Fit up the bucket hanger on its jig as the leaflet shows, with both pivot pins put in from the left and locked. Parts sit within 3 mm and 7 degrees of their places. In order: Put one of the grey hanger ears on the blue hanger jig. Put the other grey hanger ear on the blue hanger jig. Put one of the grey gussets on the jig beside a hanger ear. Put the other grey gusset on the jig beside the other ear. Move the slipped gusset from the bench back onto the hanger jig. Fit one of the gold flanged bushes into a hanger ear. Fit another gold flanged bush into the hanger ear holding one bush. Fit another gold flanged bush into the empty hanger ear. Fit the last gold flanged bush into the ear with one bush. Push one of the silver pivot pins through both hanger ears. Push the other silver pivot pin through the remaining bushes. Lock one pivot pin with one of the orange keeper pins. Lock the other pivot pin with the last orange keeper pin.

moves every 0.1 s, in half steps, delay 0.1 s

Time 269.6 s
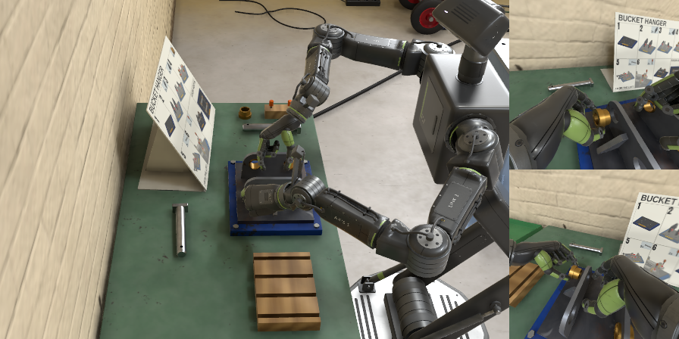C539 R522778602502585448400500496029t515516624i515578626m506543574r490540566l478539560e563738704 L512787581498575566600500503021t516477624i516428625m506455563r490457556l478458551e600756504

R502512499e497498492 Le497494499
hold
hold
R502500503 L504498502499500498500
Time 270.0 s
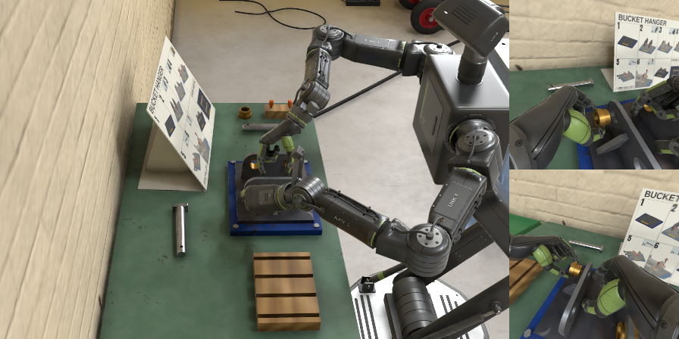C539 R523781601502587450400500496029t515516624i515578626m506543574r490540566l478539560e562738702 L512787581498575566600501503021t516477624i516428625m506455563r490457556l478458551e600755504

hold
hold
hold
R503498501 L502498503503500501500
R503498498 L502498506506502501500
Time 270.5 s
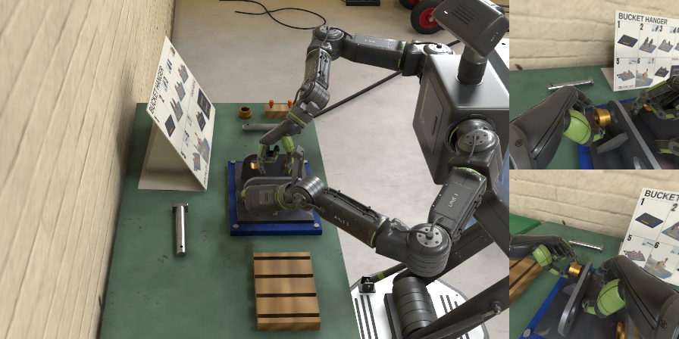C539 R522781601502587450400500496029t515516624i515578626m506543574r490540566l478539560e562738702 L512787581498575566600500503021t516477624i516428625m506455563r490457556l478458551e599755504

R504498495 L501500509507502500500
R503498493 L502498511507500500500
R503498493 L503498512507500500500
R503498493 L503498512506500501500
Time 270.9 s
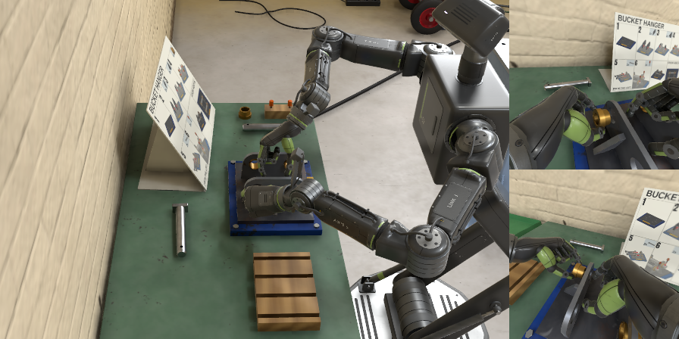C539 R523781600502587450400500496029t515516624i515578626m506543574r490540566l478539560e562738701 L512788583499571570600500502021t516477624i516428625m506455563r490457556l478458551e600757504

R503498493 L501498513506500501500
R504498495 L503498515
R504498495 L501498513
L501496513
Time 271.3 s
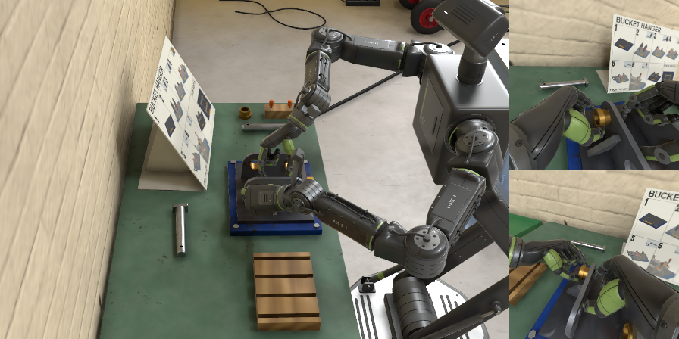C539 R523781598502587450400500496029t515516624i515578626m506543574r490540566l478539560e561738699 L512788585499569572600500502021t516477624i516428625m506455563r490457556l478458551e599758504

L503498515
L503498515
L504498514
L503498512
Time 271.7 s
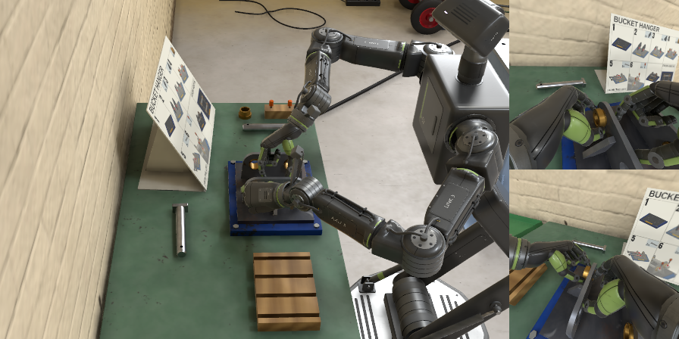C539 R523781598502587450400500496029t515516624i515578626m506543574r490540566l478539560e561738699 L512788588499569572600500502021t516477624i516428625m506455563r490457556l478458551e598758505

Ri499499500 L502498511
L502498511
L502498511
hold
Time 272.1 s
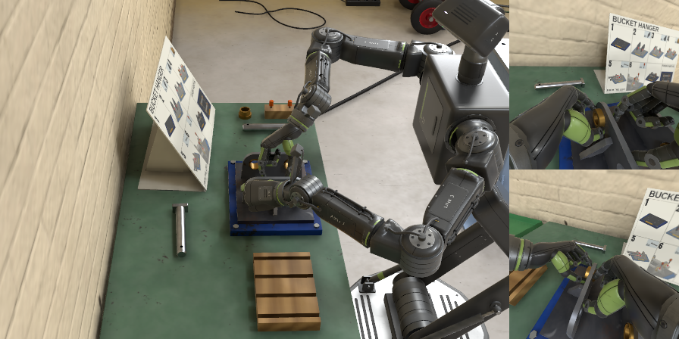C539 R523781598502587450400500496029t514516624i514577625m506543574r490540566l478539560e561738699 L512788589498569572600500502021t516477624i516428625m506455563r490457556l478458551e597758506

R501500502500500500500 L503498505
L503498501
Ri501500499
Ri501500500
Rt501500500 L504498502
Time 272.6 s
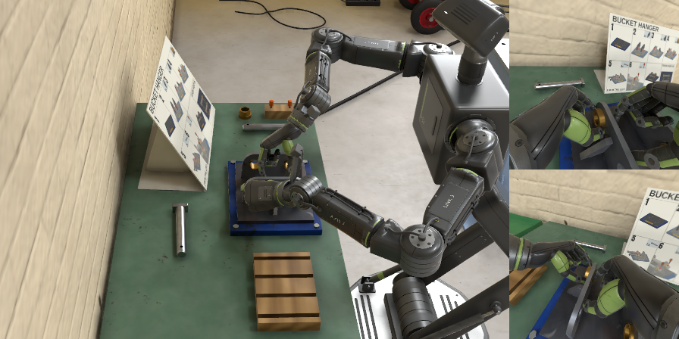C539 R523781598502587450400500496029t514516624i515577625m506543574r490540566l478539560e561739699 L512788589499569572600500502021t516477624i516428625m506455563r490457556l478458551e597758506

hold
Lt502480494i502522494
Lt501492499i501508499
Lt500501500i500499500
Lt500503500i500497500
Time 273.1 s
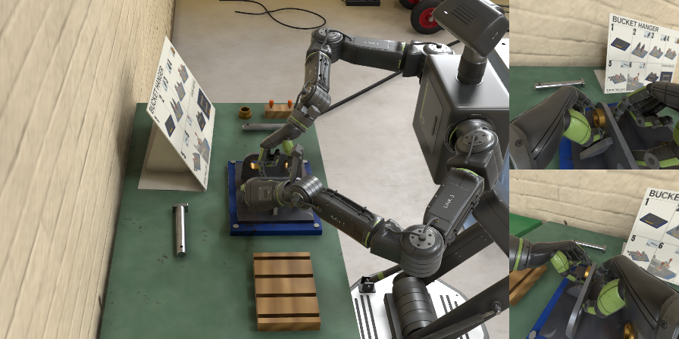C539 R523781598502587450400500496029t515516624i515577625m506543574r490540566l478539560e561739699 L512788589498569572600500502022t516478624i516427626m506455563r490457556l478458551e597758506

Ri500501500 Lt500505500i500496500
Lt500508500i500494500m500501505r500501502l500500502
Lt500506500i500494500m500502507r500502506l500501503
Lt500503500m500502508r500501505
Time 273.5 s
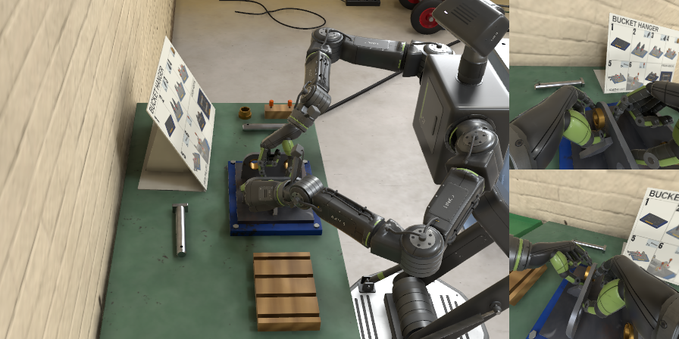C539 R523781598502587450400500496029t515516624i515578625m506543574r490540566l478539560e561739699 L512788589499569572600500502030t515484624i516421626m506456566r490458557l478458552e597758506

Li499497499m500500506r500501503l501502505
Li499501499r500502504l500501503
Li500503500m500499502l500500503
Lm500500502r500501503l500500502
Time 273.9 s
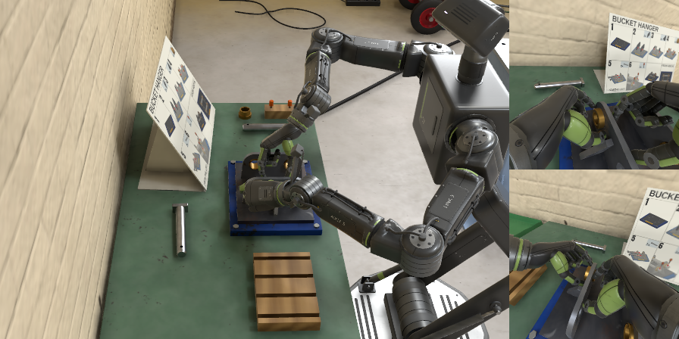C539 R523781598502587450400500496029t515516624i515578625m506543574r490540566l478539560e561739699 L512788589499569572600500502033t515485624i515419625m506456573r490460563l478460557e597758506

Lm500500501
Lr500499501
Lr500499501l501500501
hold
Lr500500501l500501501
hold
L503498493
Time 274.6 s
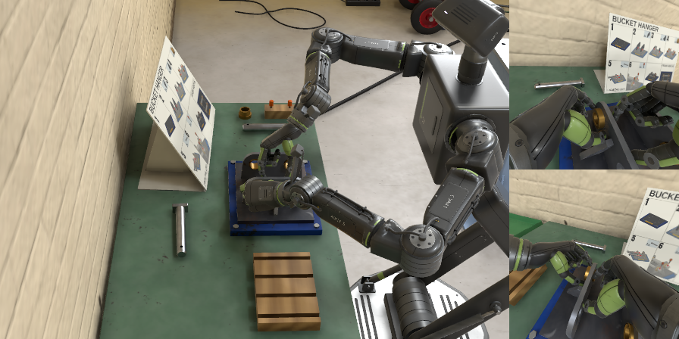C539 R523781598502587450400500496029t515516624i515578625m506543574r490540566l478539560e561739698 L512788589499569572600500502032t515486624i515421625m506456574r490460566l479461559e597758506

L502496484
L494492483
L487488487
Ri500499500 L481486496
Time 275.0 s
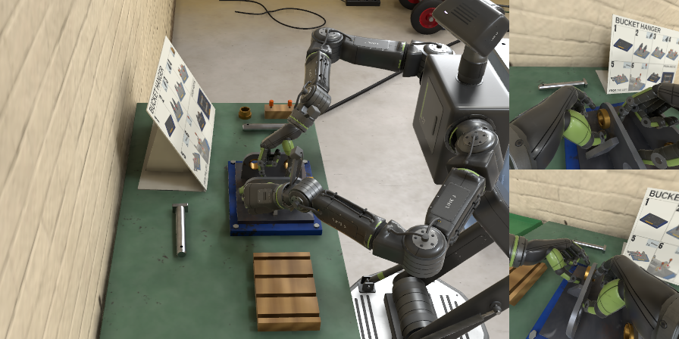C539 R523781598502587450400500496029t515516624i515578625m506543574r490540566l478539560e561739698 L511787586498569572600500502032t515486624i515421625m506456574r490460566l478461560e598758505

L479486504
L485490510
L494494513
L501496513
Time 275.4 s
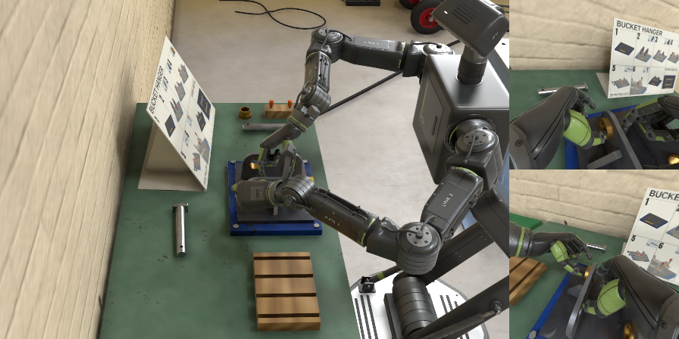C539 R523781598502587450400500496029t515516624i515577625m506543574r490540566l478539560e561739699 L507785586499569573600500502032t515486624i515421625m506456574r490460566l478461560e595758507

L503498512t500498500
Lt501498500
R502498503 Lt502497500
R503498505 L500500504
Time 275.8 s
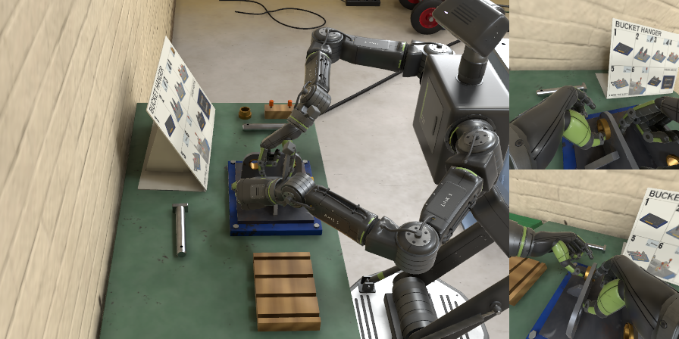C539 R523781598502587450400500496029t515516624i515577625m506543574r490540566l478539560e561739699 L507785587499569572600500502033t513487624i515421625m506456574r490460566l478461560e595758508

Rt501500501 L501500502
R500498504 L503500498t502496500
R502498506 L503498493t502496500
L501498487t502496500
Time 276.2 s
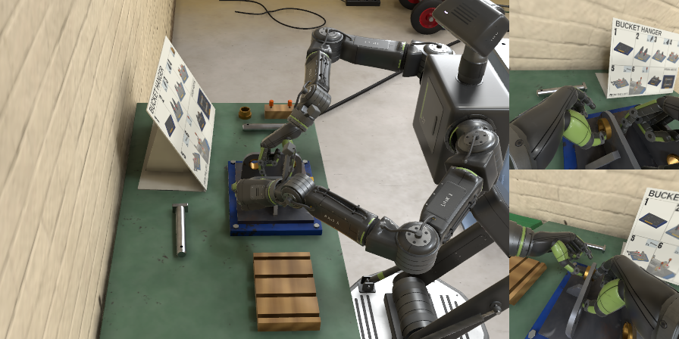C539 R523781598502587450400500496029t515516625i515577625m506543574r490540566l478539560e561739699 L507785587499569572600500502032t515486624i515421625m506456574r490460566l478461560e595758508

Rt500500499 L502498484
L502496489t499500500
L502496496t499502500
hold
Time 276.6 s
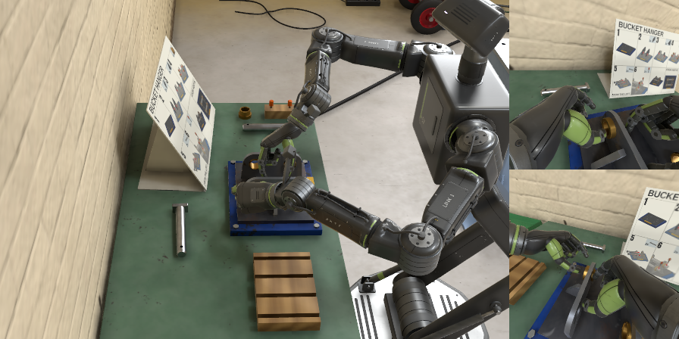C539 R523781599502587450400500496029t515516624i515577625m506543574r490540566l478539560e562739700 L507785584499569573600500502029t516483624i515421625m506456574r490460566l478461560e596758506

hold
hold
R501486509t500498500i500502500 L502488492t500504500i500496500
R497472518501500502500 L507478481
R495454537506500501500 L529468482503500501500
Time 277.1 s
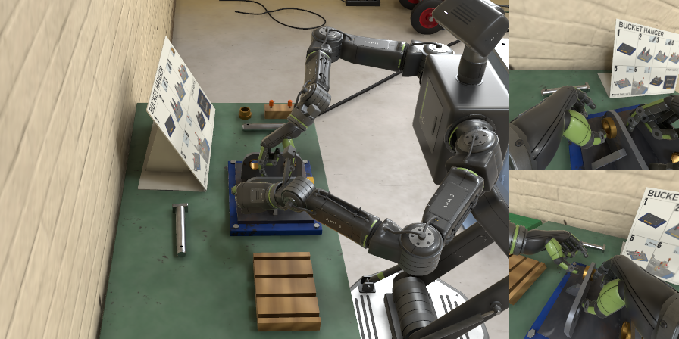C539 R523781599502587450400500496029t515516624i515577625m506543574r490540566l478539560e562738700 L507784583499569572600500502032t515486624i515421625m506456574r490460566l478461560e597757506

R494444556512500500500 L553462490508500502500
R489458579517500501500e520460546 L569460501513500501500e550482468
R485484595522500500500e524470551 L578462510514500500500e553478468
R482496602524500501500e525480550 L581464515516500499500
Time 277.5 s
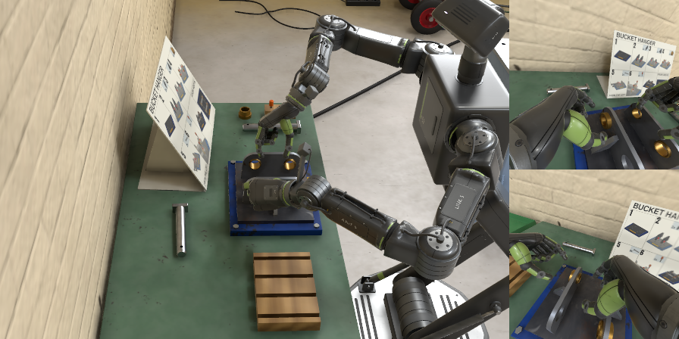C539 R521771611501590457400499496031t515515624i515579625m506543574r490540566l478539560e565731707 L516777580498565576600501502036t515488624i515417625m506456574r490460566l478461560e605754500

R482498602524500501500e527484549 L578466514514500500500
R484498601524500501500e528486546 L567470512512500500500
R483496599524500501500e528488544 L551476510509502499500
R483498599524500501500e528490539 L529486508507502500500
